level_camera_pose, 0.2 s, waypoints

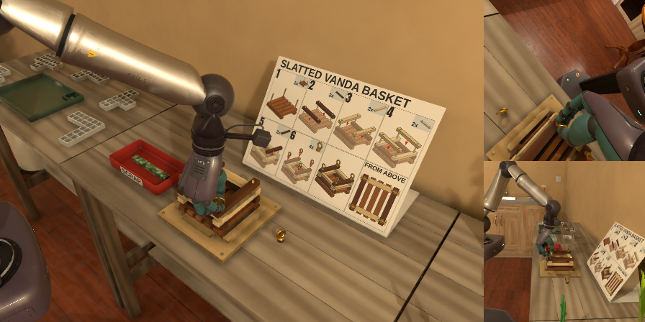R -52 559 588, 18 89 41, -43 45 -78, 4, tips 13 37 124, 24 54 126, 5 58 125, -10 43 56, -22 42 51. Base. Camera 672, 0 61 79, 100 1 0
R487640397518589541457545422004t500500500i500500500m500500500r500500500l500500500 B500500500

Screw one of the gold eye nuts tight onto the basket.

R487640398534589530426545450000t504515495i497491497m500492496
